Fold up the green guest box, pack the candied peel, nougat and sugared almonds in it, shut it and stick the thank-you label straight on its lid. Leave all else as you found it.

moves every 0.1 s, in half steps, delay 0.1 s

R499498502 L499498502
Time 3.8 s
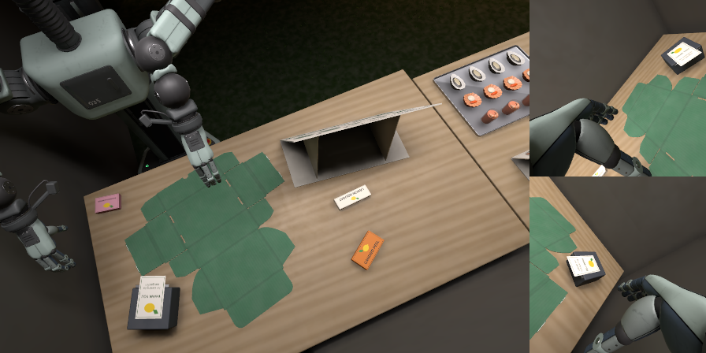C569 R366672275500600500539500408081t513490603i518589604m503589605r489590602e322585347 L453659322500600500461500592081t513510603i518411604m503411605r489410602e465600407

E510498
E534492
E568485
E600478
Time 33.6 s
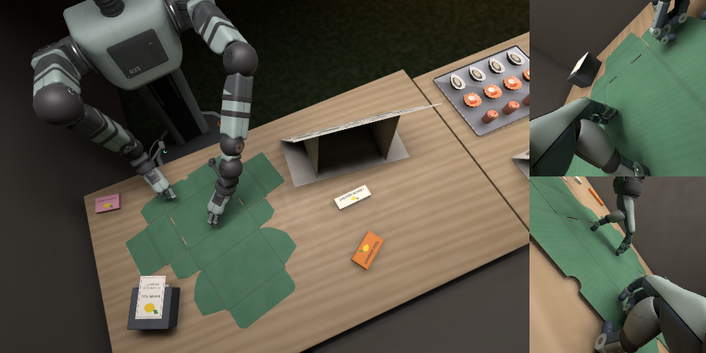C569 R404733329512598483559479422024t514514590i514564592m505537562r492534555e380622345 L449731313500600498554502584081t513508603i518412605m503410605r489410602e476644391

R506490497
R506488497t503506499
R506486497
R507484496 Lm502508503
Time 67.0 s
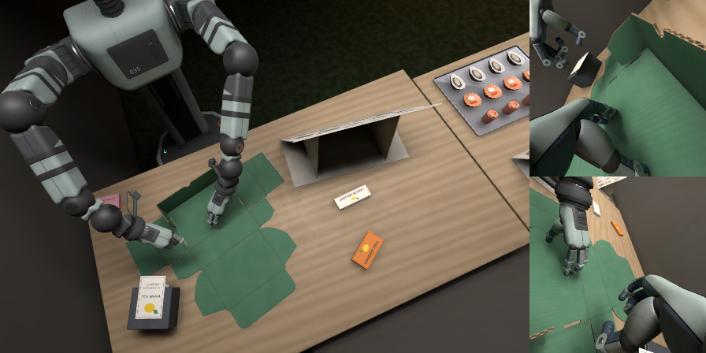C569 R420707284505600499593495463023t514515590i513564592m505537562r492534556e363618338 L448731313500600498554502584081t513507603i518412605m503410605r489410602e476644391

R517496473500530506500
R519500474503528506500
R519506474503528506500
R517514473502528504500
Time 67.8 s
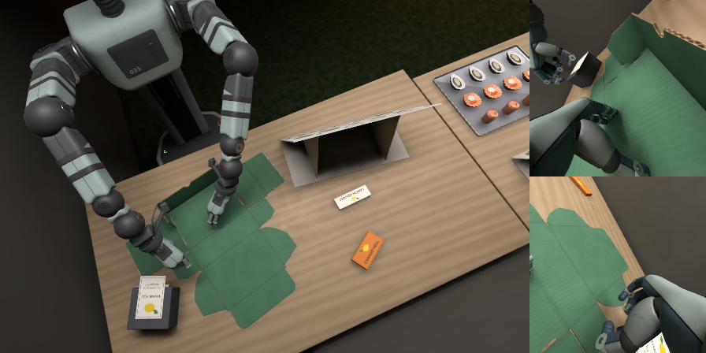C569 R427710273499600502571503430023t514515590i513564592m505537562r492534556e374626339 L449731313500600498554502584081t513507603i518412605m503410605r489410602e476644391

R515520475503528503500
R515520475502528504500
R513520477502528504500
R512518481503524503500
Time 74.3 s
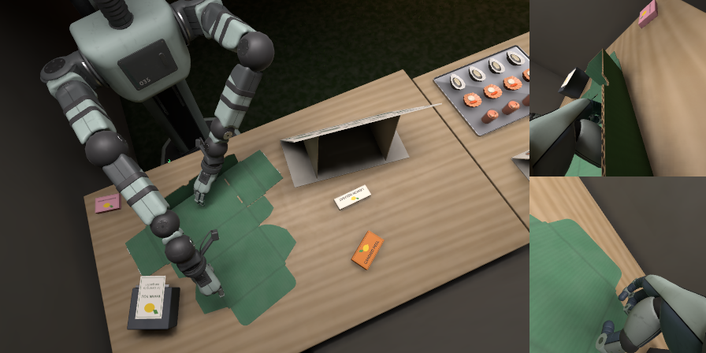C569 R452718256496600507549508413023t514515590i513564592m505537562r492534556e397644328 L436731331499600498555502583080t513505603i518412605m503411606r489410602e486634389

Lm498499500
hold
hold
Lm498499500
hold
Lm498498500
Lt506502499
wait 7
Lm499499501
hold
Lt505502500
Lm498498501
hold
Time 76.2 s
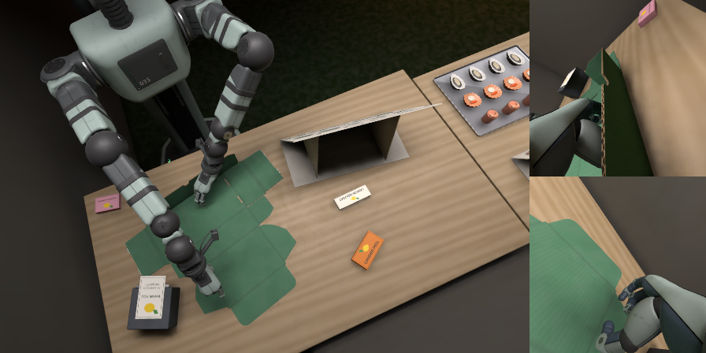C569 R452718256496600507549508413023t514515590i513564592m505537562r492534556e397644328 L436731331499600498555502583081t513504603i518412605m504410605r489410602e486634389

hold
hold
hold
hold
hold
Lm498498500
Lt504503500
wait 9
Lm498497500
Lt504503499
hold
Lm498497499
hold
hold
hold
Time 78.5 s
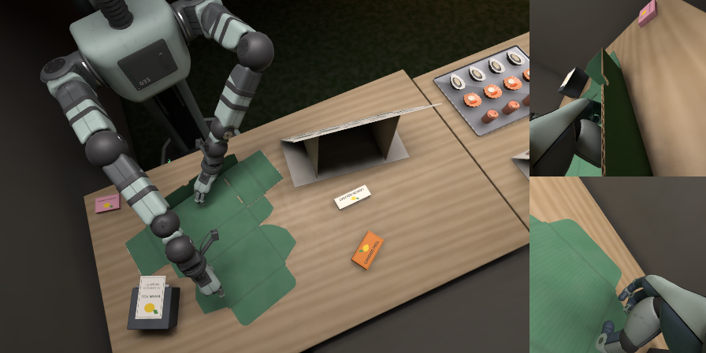C569 R452718256496600507549508413023t514515590i513564592m505537562r492534556e397644328 L436731330499600499555501583081t513505603i518412605m502409605r489410602e486634388

L500504503m500499501
L499500501504500499500m500500501
L493498498504508502500
L486498494505518506500m500501501
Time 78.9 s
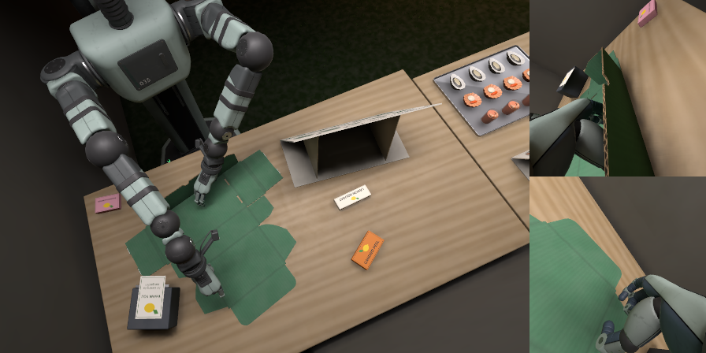C569 R452718256496600507549508413023t514515590i513564592m505537562r492534556e397644328 L436731330500600500555500583081t514505603i518412605m502409605r489410602e486634388

L481500491505524509500t501501500
L478502491505524509500t499502501
L478504493507524507500t497503501m501501500
L478504493507524507500m502501500
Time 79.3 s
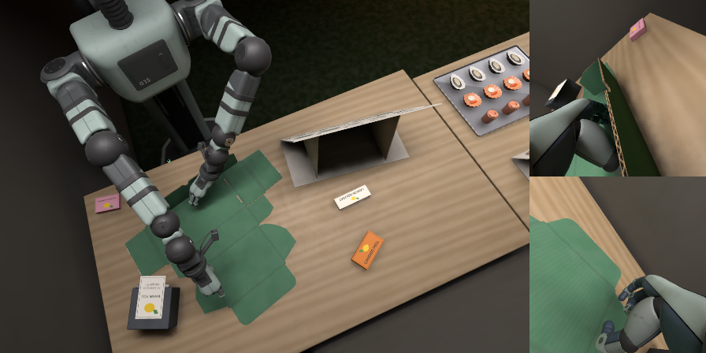C569 R452718256496600507549508413023t514515590i513564592m505537562r492534556e397644328 L432731328494600504569501573081t516508603i518412605m502410605r489410602e485636387

L475506496505518506500t497502500
L472506502
L473506515m502499501
L475506523m502499500
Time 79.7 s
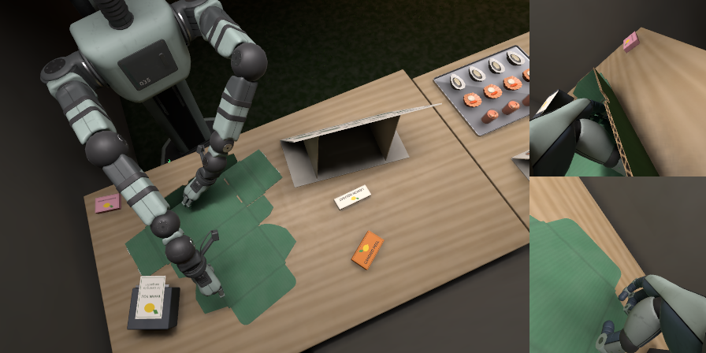C569 R452718256496600507549508413023t514515590i513564592m505537562r492534556e397644328 L428731327491599506575503566081t513511603i518412605m503411605r489410602e482638384

L476504527t501500500
L478504529
L479504528
L480504529
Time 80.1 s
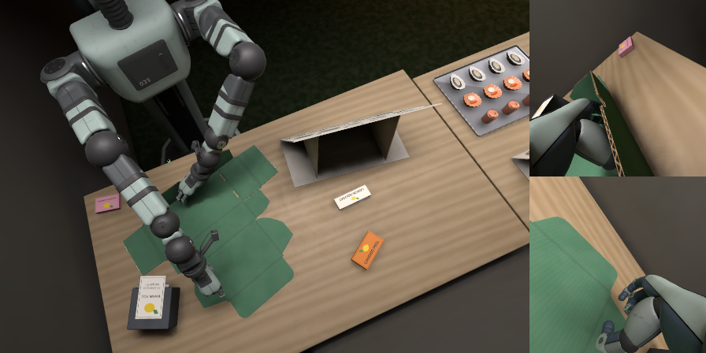C569 R452718256496600507549508413023t514515590i513564592m505537562r492534556e397644328 L423731332491599507576503565081t512511603i517412604m505409605r489410602e481637384

L478504529t502499500m499502501
L478504529i502498499m499503501
L478504529
L476504530m499504501e499506499
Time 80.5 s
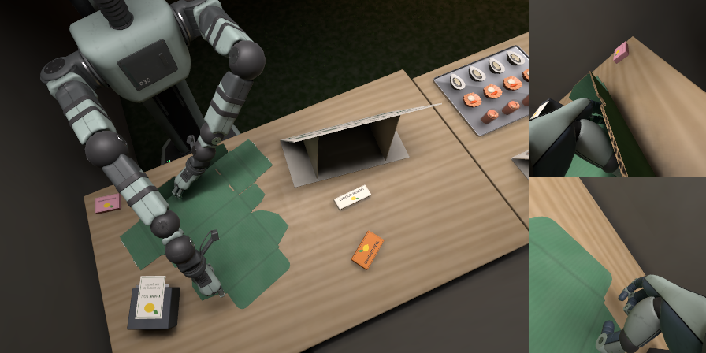C569 R452718256496600507549508413023t514515590i513564592m505537562r492534556e397644328 L418731337491599507575503566081t513510603i517412604m504408605r489410602e481636384

L478504532
L480504529i502497499m499504502
L484504523i502496499
L485504519
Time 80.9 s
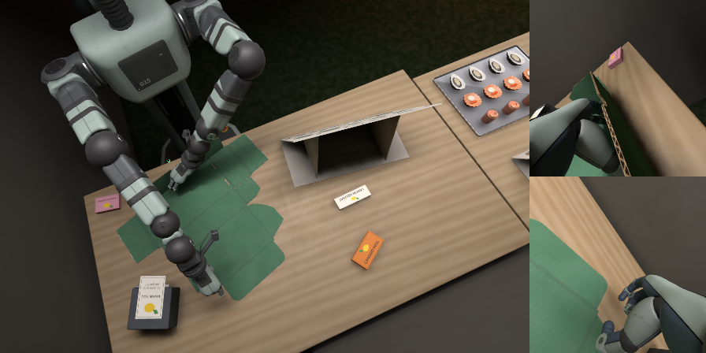C569 R452718256496600507549508413023t514515590i513564592m505537562r492534556e397644328 L414731342490599506575503566081t513510603i517412605m503409605r489410602e481636384

Lt499501500i503496498
hold
Li503498499m500505501
hold
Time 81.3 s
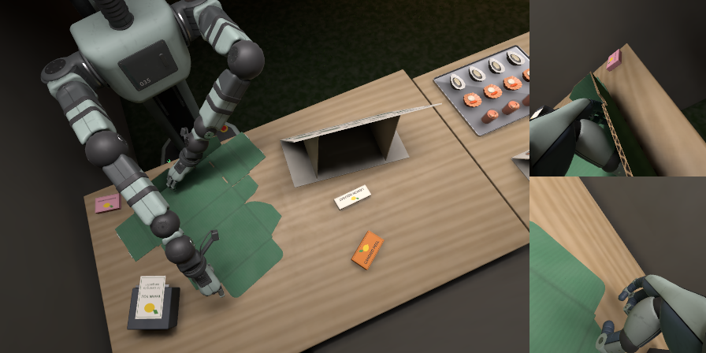C569 R452718256496600507549508413023t514515590i513564592m505537562r492534556e397644328 L413731343490599506575503566081t512511603i518410603m503409605r489410602e480636384

Li503499500
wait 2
Li503500500
Lm500505500
Lm500506500
Li502500500
hold
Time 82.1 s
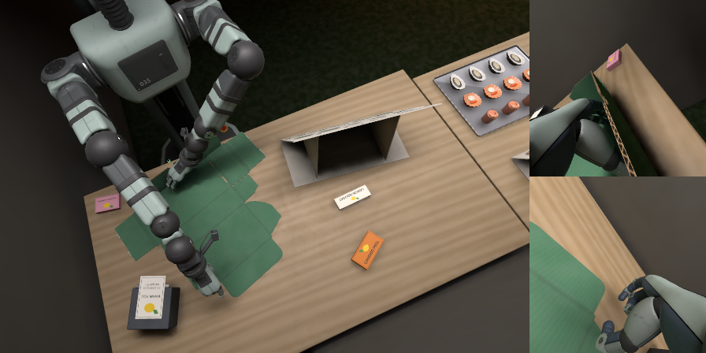C569 R452718256496600507549508413023t514515590i513564592m505537562r492534556e397644328 L413731343490599506575503566081t512511603i518410604m504411605r489410602e480636384

L500504506i501502500m499504501
Li501503501
Li501505501
Li501506502
Li501507502
Li501508503m499503502
Li501508502
Li501508502m499502501
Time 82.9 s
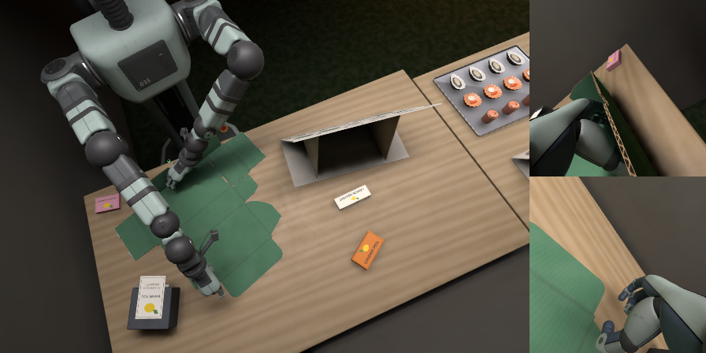C569 R452718256496600507549508413023t514515590i513564592m505537562r492534556e397644328 L412731344490599506575503566081t512511603i518415605m503412605r489410602e480636384

Li501507501
Lm499501501
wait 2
Li501503501
L500508506m499500500
L500510506
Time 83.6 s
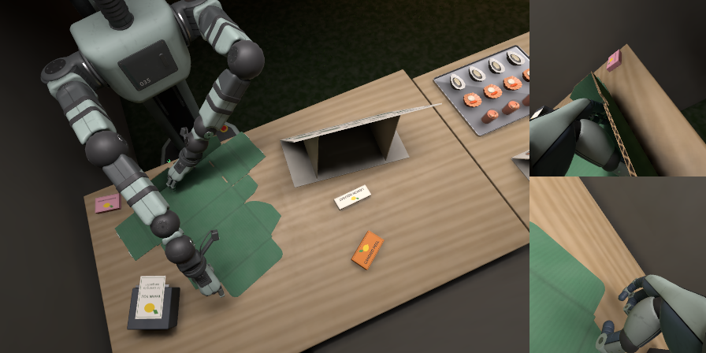C569 R452718256496600507549508413023t514515590i513564592m505537562r492534556e397644328 L413731344490599506575503566081t513511603i517421606m503412606r489410602e480636384

hold
L500510506i502501500
L500512506
Li502500500m500499500
Lt500499500
Li502500500
Li502500500
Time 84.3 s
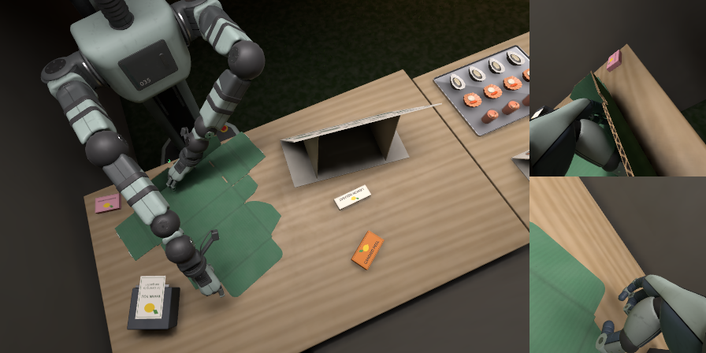C569 R452718256496600507549508413023t514515590i513564592m505537562r492534556e397644328 L413731344490599506575504566081t513511603i517420606m503411605r489410602e480636384

hold
Li502500500
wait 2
Li502500500m499500501
hold
R493502501500502500500
R486510497503506500500 Lt500498500
R476518495506512503500 Lm499500502
R468528492507516505500 Lt501497500
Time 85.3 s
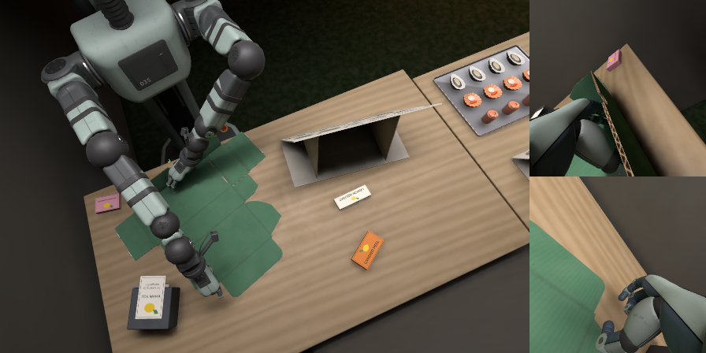C569 R450719256496600509547510412023t514515590i513564592m505537562r492534556e397645328 L413731344490599506575504566081t513510603i517420606m503410605r489410602e480636384

R466534493506516503500 Lt501496501
R469542499504510502500 Li502501500
R476540506
R484532509 Li502501501
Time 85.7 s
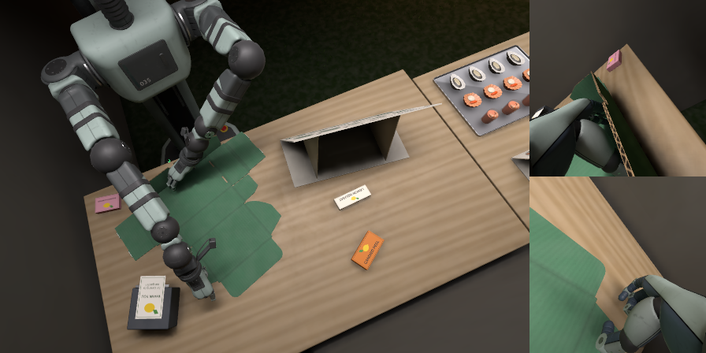C569 R444727255494599513538514409023t514515590i513564592m505537562r492534556e396651327 L413731344490599506575504566081t513509603i517420606m503411606r489410602e480636384

R488520508 L498512504i502502501
R494510505 Lt500498500m499499500
Lt500498500i502501500
hold
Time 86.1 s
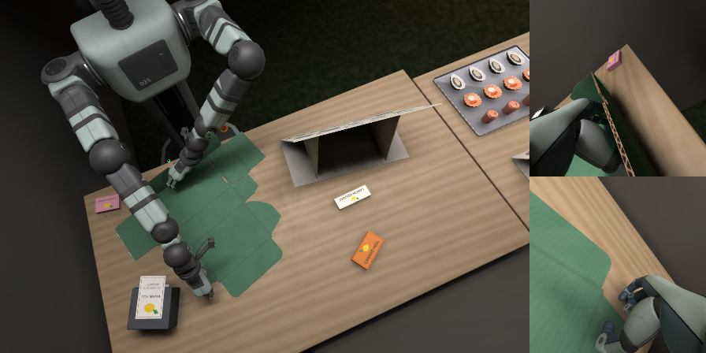C569 R443731256495599513538514409023t514515590i513564592m505537562r492534556e395652326 L413731344490599506575504566080t513508603i517420607m503411606r489410602e480636384

L498510504i502500500
hold
hold
Lt500498501
Li503500500
hold
Lt500498500
Li502499500
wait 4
R496504504
